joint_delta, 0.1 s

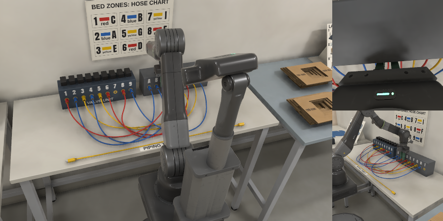R joints 7 43 71 0 66 -7, 614 -139 69, 1 0 -100, 0 -100 0, 15. Torso joints 405. Base. Camera -611 331 1006, 71 -28 -65, -33 -94 6

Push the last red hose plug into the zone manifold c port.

R500500500499501501510 B500500500
